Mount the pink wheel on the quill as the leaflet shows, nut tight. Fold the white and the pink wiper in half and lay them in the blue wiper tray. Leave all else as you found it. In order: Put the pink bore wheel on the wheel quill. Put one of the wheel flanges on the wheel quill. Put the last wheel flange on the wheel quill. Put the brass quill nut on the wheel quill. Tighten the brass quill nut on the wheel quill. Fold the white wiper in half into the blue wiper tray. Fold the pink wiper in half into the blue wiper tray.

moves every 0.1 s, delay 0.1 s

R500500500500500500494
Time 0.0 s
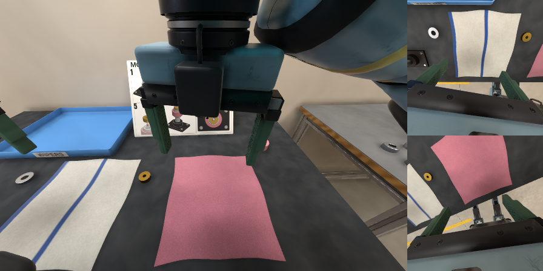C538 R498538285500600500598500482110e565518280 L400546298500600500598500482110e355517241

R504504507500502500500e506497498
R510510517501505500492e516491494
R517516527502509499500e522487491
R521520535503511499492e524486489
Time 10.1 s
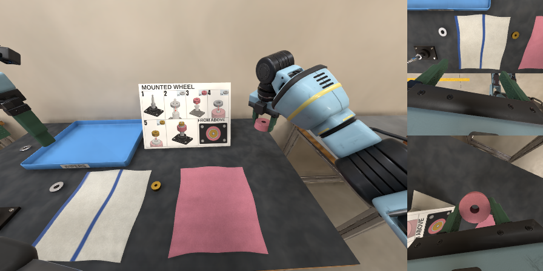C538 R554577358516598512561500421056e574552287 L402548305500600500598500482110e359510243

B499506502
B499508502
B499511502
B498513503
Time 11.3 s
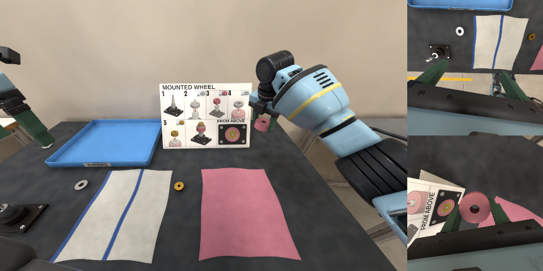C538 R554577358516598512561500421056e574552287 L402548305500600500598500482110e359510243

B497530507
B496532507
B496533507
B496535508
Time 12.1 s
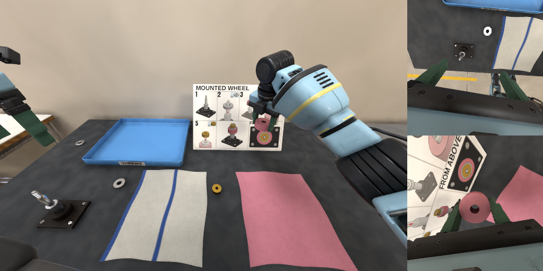C539 R554577358516598512561500421056e574552286 L402548305500600500598500482110e359510243

B495539508
B496539509
B496539509
B495539509
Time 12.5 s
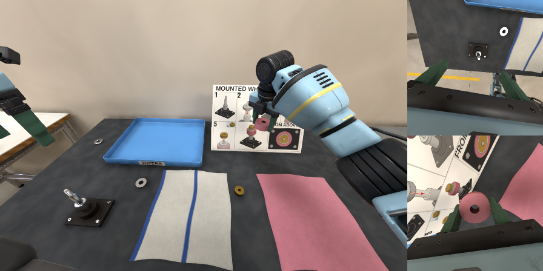C538 R554577358517598512561500421056e574552287 L402548305500600500598500482110e359510243

B495540509
B495540509
B496539508
B496539508
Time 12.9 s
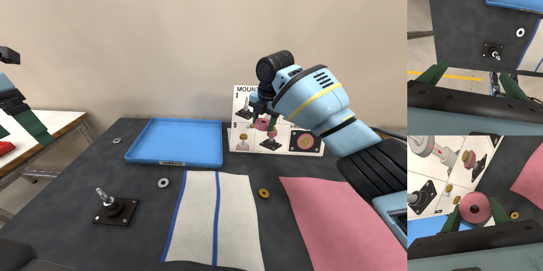C538 R554577358516598512561500421056e574552287 L402548305500600500598500482110e359510243

B496538508
B496537508
B496536508
B495535508
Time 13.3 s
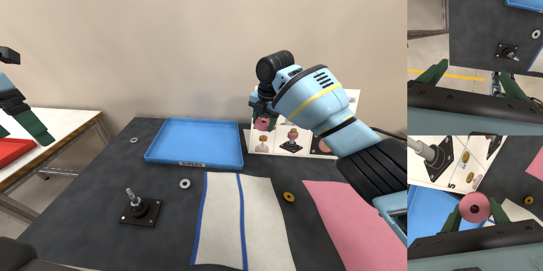C539 R554577358517598512561500421056e574552287 L402548305500600500598500482110e359510243

B496535508
B496534508
B496532507
B496530506
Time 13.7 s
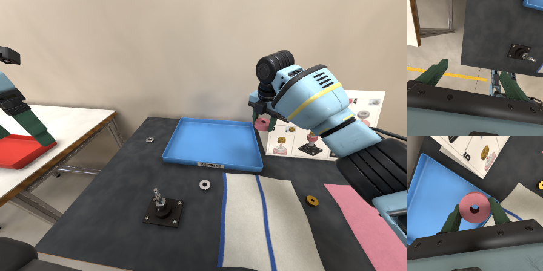C538 R554577358516598512561500421056e574552287 L402548305500600500598500482110e359510243

B497529506
B497527506
B497525506
B498524506
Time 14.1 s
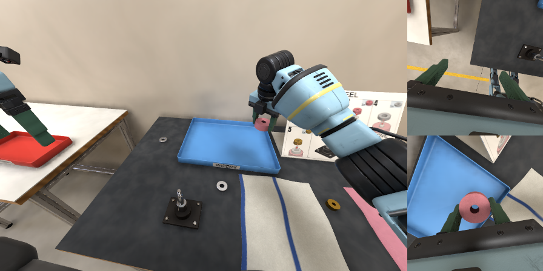C538 R554577358516598512561500421056e574552287 L402548305500600500598500482110e359510243

B498522505
B498520504
B498517504
B498515503
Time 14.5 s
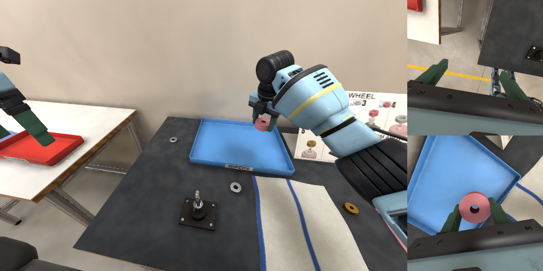C539 R554577358517598512561500421056e574552286 L402548305500600500598500482110e359510243

B498513503
B499511502
B499509502
B499507502
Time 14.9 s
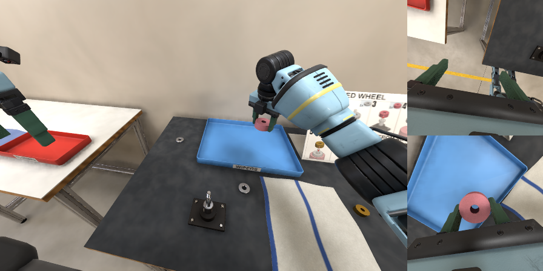C538 R554577358517598512561500421056e574552287 L402548305500600500598500482110e359510243

B500504501
hold
hold
hold
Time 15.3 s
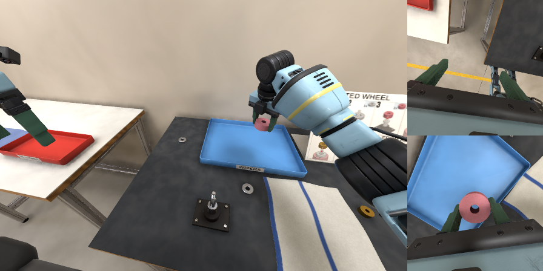C538 R554577358517598512561500421056e575552287 L402548305500600500598500482110e359510243

hold
hold
hold
L499500501500500499500
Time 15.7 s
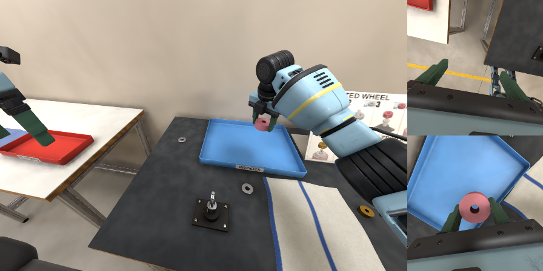C538 R554577358516598512561500421056e574552287 L402548305500600500598500482110e359510243

L496501503501499498500
L493503506502498497500
L490504508502497495500
L488506510502497494500e492516498
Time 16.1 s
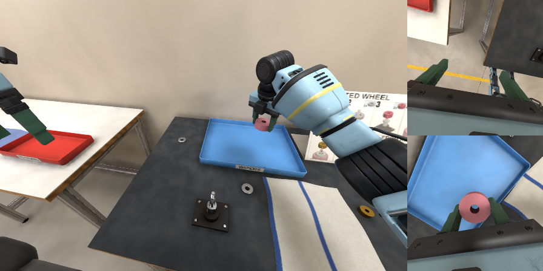C538 R554577358516598512561500421056e574552287 L400548306503600502599498484110e358513243

L485508513503497493500e492519498
L484511515503496492500e491525500
L483515517503496490500e491529503
L483518519503496490500e491532503
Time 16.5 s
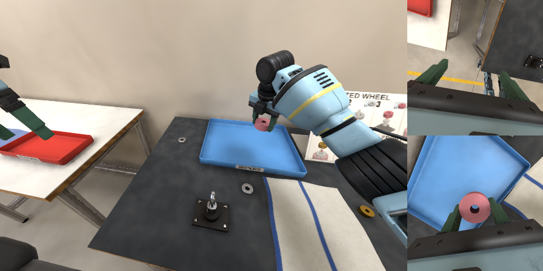C538 R554577358516598512561500421056e574552287 L394552311514599506598487488110e354522243

L485522521503496490500e493535507
L488526524502497490500e496538513
L491530527502498490500e498540516
L496534529502498490500e502540519
